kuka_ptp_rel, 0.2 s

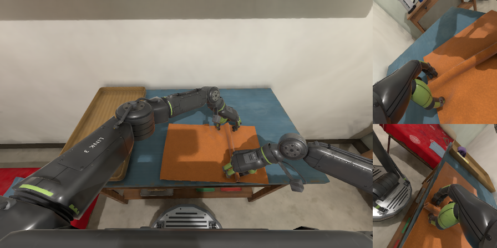R joints 28 73 -53 128 91 -53 -50, 279 -196 777, 0 2 -100, 0 100 2, 29, tips 16 30 122, 23 75 125, 6 74 124, -10 40 62, -21 40 56. L joints 75 -12 -94 42 109 -49 -49, 501 -197 777, 0 -2 -100, 1 100 -2, 58, tips 15 -10 124, 23 -83 125, 6 -84 125, -10 -40 65, -21 -39 59. Torso joints 357. Base. Head 0 51. Camera 97 -3 1320, 62 0 -78, 0 -100 0

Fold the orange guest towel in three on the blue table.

R: GRIP(28.9)
R: SET_thumb({thumb_x 0.1, thumb_y -2.4, thumb_z 1.0})
R: SET_ring({ring_x 0.0, ring_y 0.0, ring_z -1.4})
R: SET_little({little_x -0.4, little_y -0.1, little_z -1.2})
L: GRIP(62.1)
L: SET_thumb({thumb_x 0.0, thumb_y -1.2, thumb_z 0.0})
L: SET_little({little_x 0.0, little_y 0.1, little_z 1.2})
